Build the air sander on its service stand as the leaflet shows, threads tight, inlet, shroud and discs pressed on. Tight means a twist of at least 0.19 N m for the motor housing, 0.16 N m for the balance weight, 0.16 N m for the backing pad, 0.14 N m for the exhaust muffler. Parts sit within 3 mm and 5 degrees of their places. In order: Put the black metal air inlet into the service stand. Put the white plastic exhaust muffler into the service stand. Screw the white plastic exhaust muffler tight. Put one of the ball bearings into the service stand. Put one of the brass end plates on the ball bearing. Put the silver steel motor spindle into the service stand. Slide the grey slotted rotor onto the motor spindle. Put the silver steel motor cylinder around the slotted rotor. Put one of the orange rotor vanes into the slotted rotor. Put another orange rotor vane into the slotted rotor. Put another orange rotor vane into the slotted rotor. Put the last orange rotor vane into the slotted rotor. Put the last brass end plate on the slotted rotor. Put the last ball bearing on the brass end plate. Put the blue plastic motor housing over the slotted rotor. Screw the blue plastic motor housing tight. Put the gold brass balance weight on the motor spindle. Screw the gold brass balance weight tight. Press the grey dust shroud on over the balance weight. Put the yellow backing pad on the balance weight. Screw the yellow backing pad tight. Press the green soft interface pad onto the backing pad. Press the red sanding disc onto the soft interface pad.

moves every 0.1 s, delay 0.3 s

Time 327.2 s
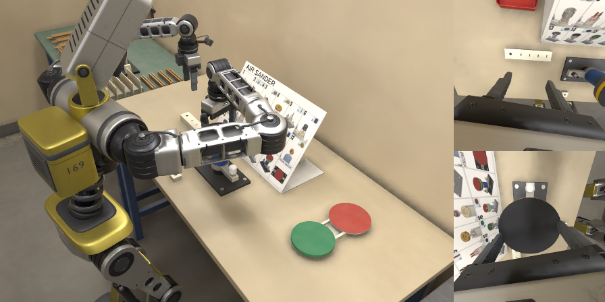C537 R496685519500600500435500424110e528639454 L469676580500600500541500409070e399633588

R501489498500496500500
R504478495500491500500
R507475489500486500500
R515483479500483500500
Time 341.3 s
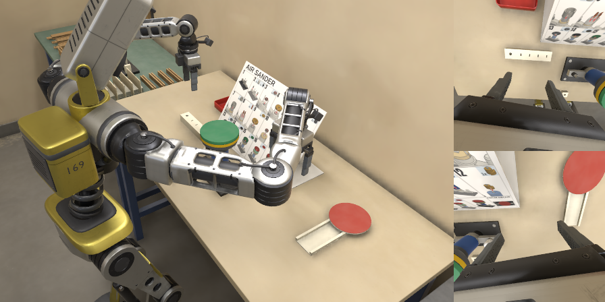C537 R550688482500600500569500428110e527643415 L469676580500600500541500409070e399632588

R544518470
R543520471
R539523473
R534525477
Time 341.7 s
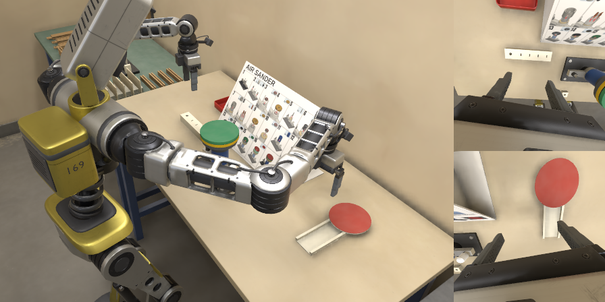C537 R569696468500600500569500428110e525645411 L469676580500600500541500409070e399632588

R522524486
R511520493
R504511499
hold
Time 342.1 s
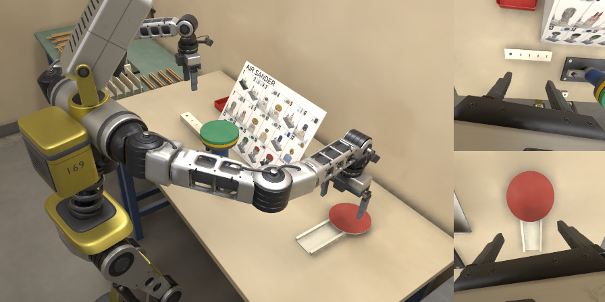C537 R586707456500600500569500428110e526649415 L469676580500600500541500409070e399632588

R500500501
hold
hold
hold
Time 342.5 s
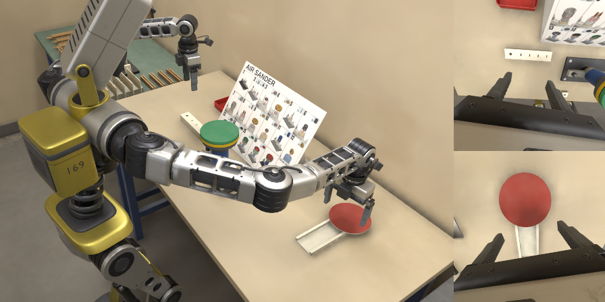C537 R587710456500600500569500428110e527650416 L469676580500600500541500409070e399632588

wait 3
R500510500500501500500e501501502
R501521500e501503504
R501529501
R501531501
R502525502
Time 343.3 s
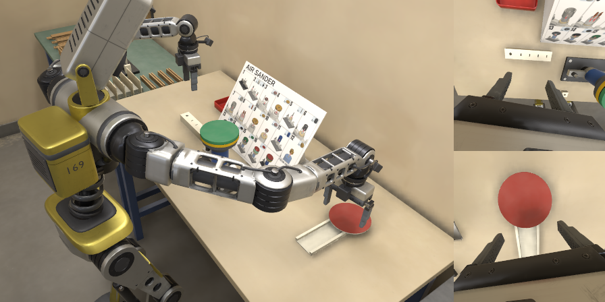C537 R587713456500600500569500427110e527650416 L469676580500600500541500409070e399632588

R503516503500500500500
R502507503
hold
hold
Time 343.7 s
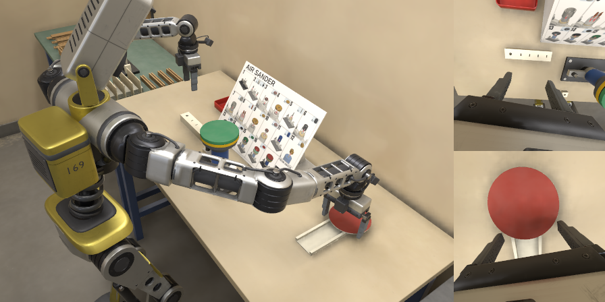C537 R588724457500600500569500427110e527654420 L469676580500600500541500409070e399632588

R501500500500500500497
hold
R500500500500500500497
hold
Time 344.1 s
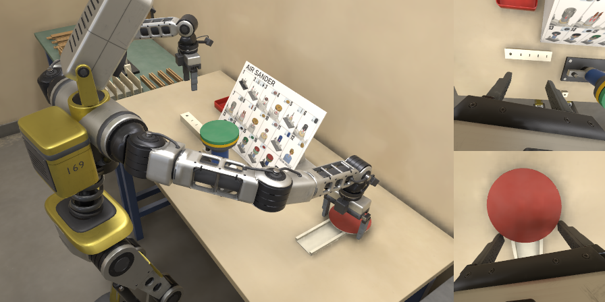C537 R588725457500600500568500427107e527655421 L469676580500600500541500409070e399632588

hold
hold
R500491500500500500497
R500480500
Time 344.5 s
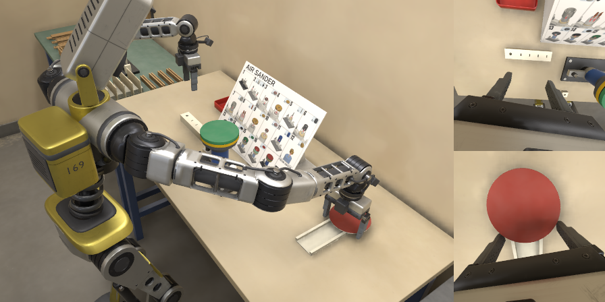C537 R588725457500600500568500427106e527655421 L469676580500600500541500409070e399632588

R500469500500500500497
R499462501500500500497
R496456503500500500497
R491454505500500500497
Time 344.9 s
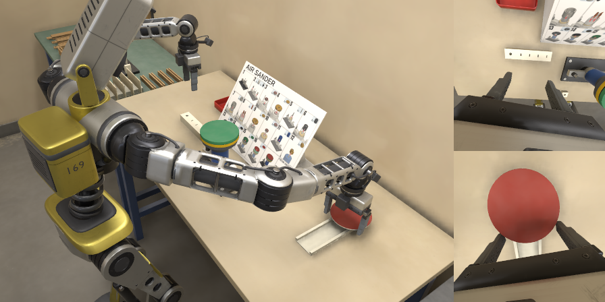C537 R588720457500600500569500427104e527653420 L469676580500600500541500409070e399632588

R483456509500500501497
R475461514500500501497e498485489
R468470518500500500497
R462477521500500500497
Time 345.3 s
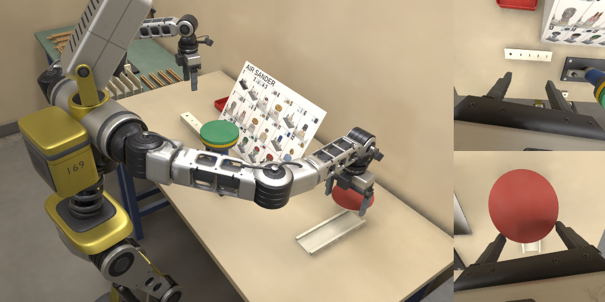C537 R584698459500600500569500427101e527646416 L469676580500600500541500409070e399632588

R459484522500500501497
R458489523500500501497
R457492525500500501497
R456492525500500501497
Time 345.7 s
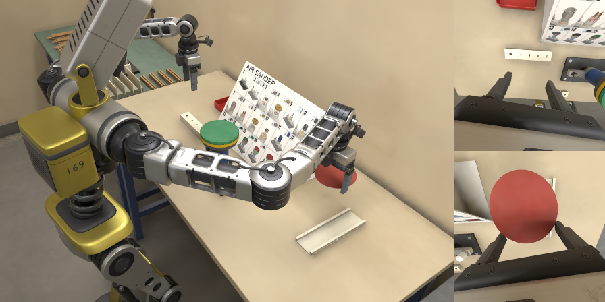C537 R571688467501600500569499427100e525643412 L469676580500600500541500409070e399632588

R456491525500500501497
R457491524500500501497
R457492524500500501497e503494511
R457492524500500501497
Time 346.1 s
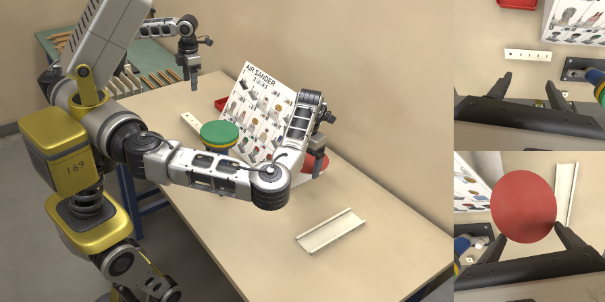C537 R552684477500600500568499427098e525642411 L469676580500600500541500409070e399632588

R457491524500500500497
R457491524501500500497
R457491524500500501497
R457491524500500501497
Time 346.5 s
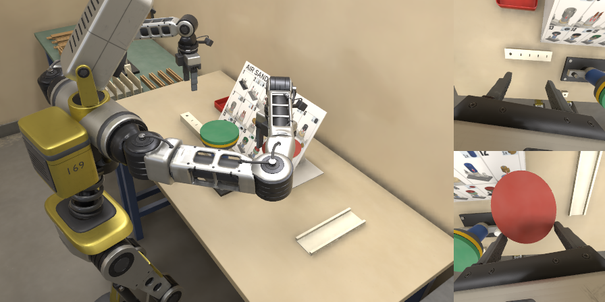C537 R534680487500600499568499427096e527640416 L469676580500600500541500409070e399633588

R457491524500500501497
R457492524500500500497
R457493524500500500497e501490535
R458496523501499501497e498491536
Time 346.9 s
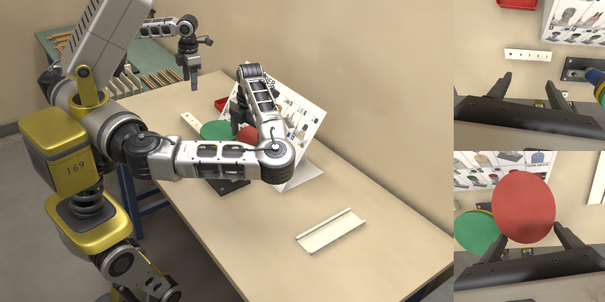C537 R513676499500600500568500427094e530638431 L469676580500600500541500409070e399633588

R462501521500499501497e497494534
R469506518500500500497
R480511512500500500497
R490513505501500501497
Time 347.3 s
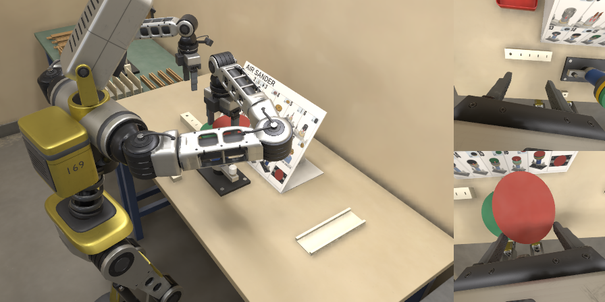C537 R497674507500600500569500427093e529635443 L469676580500600500541500409070e399632588

R496508501501500501497
R499503500500500500497
hold
R500500501500500500497
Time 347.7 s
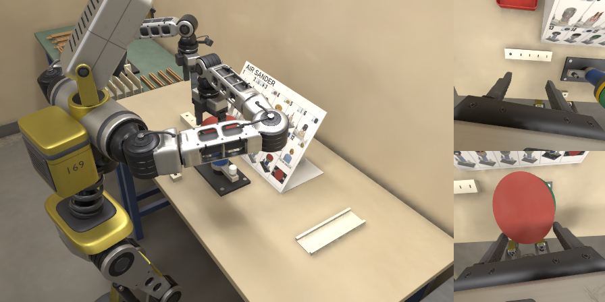C537 R489678511500600500568500427092e528635452 L469676580500600500541500409070e399632588

R500499500
R500499500500500500497
hold
R500500500500500500497
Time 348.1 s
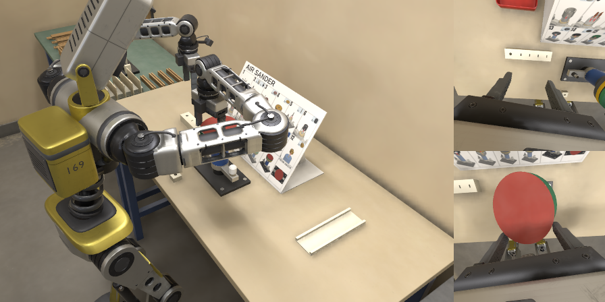C537 R489679512500600500568500427091e528636452 L469676580500600500541500409070e399632588

hold
R500500500500500500497
hold
R500500500500500500497
R501501500
R502504501500500500497
R503507502
R502509502500500500497
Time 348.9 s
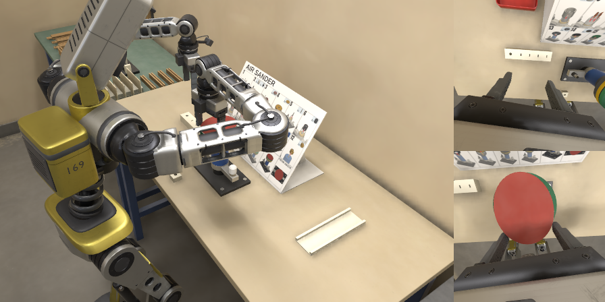C537 R489679512500600500568500427090e528636452 L469676580500600500541500409070e399632588

R501508501
R500505500500500500497
hold
hold
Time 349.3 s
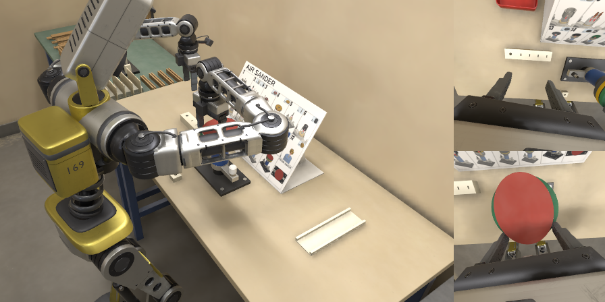C537 R490682512500600500568500427089e528638452 L469676580500600500541500409070e399632588

R500500500500500500521
hold
hold
hold
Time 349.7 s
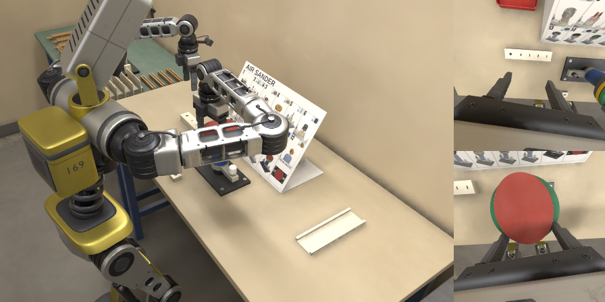C537 R490682512500600500568500427093e528638452 L469676580500600500541500409070e399632588

R499500499
R497497497
R496494496
R497492497
R499492499
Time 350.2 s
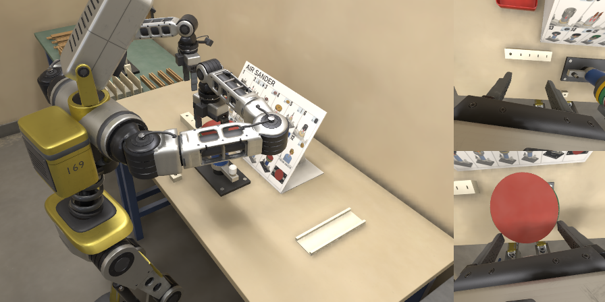C537 R490682512500600500568500427110e528638452 L469676580500600500541500409070e399632588

R500494500
hold
hold
hold
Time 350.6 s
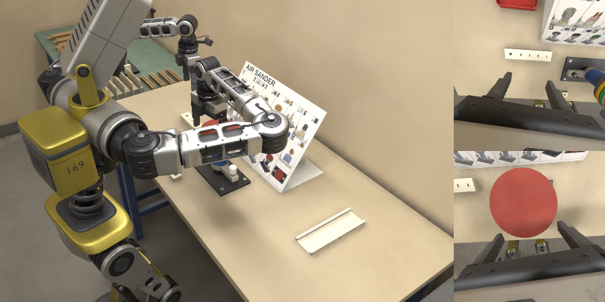C537 R489679511500600500568500427110e528636452 L469676580500600500541500409070e399632588

R505501505500500500460
R511501511
R516501516501499500500
R518501517
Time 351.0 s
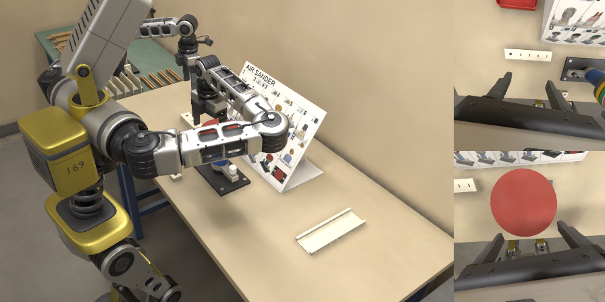C537 R489679512500600500568500427095e528636452 L469676580500600500541500409070e399632588

R513504512
R507508506
R502510502
R501510500
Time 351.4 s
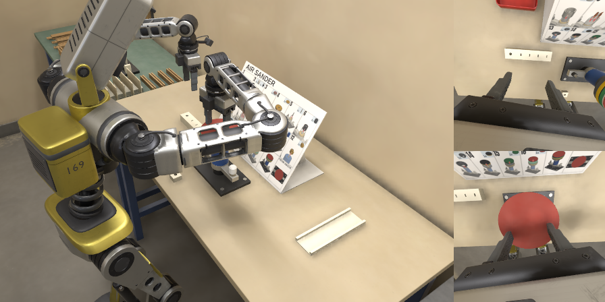C537 R495679518500600500569501428070e528637454 L469676580500600500541500409070e399632588

R500509500
hold
hold
hold
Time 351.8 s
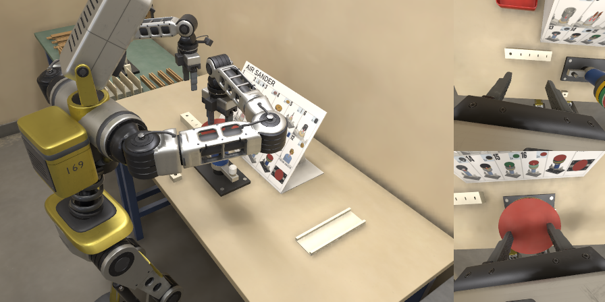C537 R496681518500600501569501428070e528638454 L469675580500600500541500409070e399632588

R501499500
R502489497
R505480484500500500500
R509477468
R514480457e505492455
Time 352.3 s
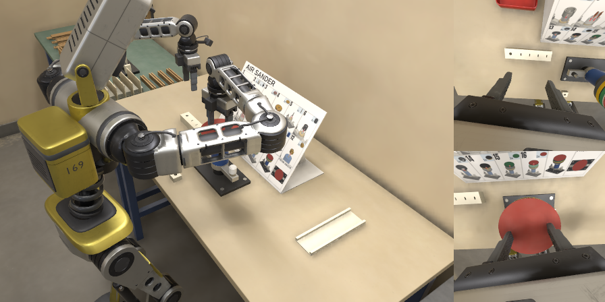C537 R496681518500600500569500428070e528638455 L469676580500600500541500409070e399632588

R516484452e502493450
R516485450
R516486449
R516488452
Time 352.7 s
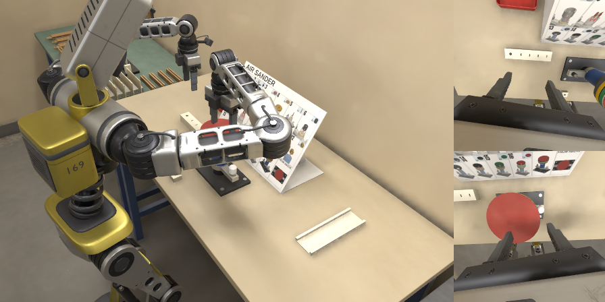C537 R500673507500600501569500428070e529635443 L469676580500600500541500409070e399632588

R514489457
R510491468
R507494479
R503498490
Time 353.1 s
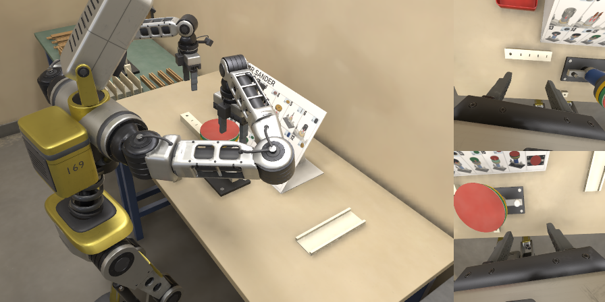C537 R507667486500600501569500428070e527635420 L469676580500600500541500409070e399632588

hold
R500500500
hold
hold
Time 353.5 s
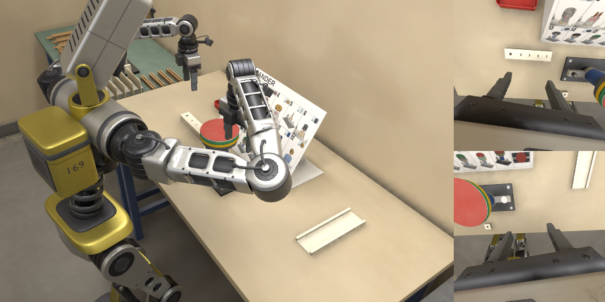C537 R510664476500600500569500428070e524636410 L469676580500600500541500409070e399632588

hold
hold
hold
hold
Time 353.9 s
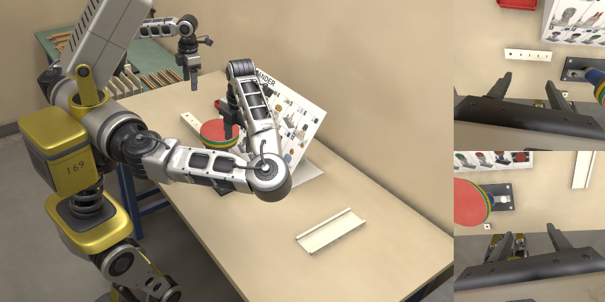C537 R510664475500600500569500428070e524636410 L469676580500600500541500409070e399632588

hold
hold
hold
hold
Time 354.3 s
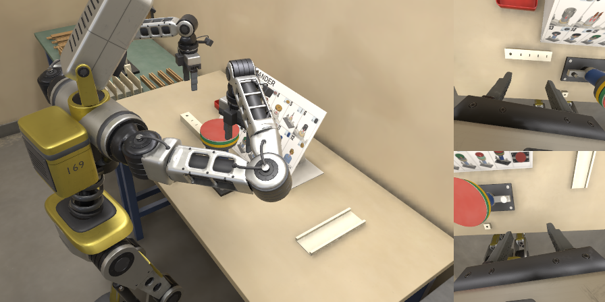C537 R510664476500600500569500428070e524636410 L469676580500600500541500409070e399632588

done
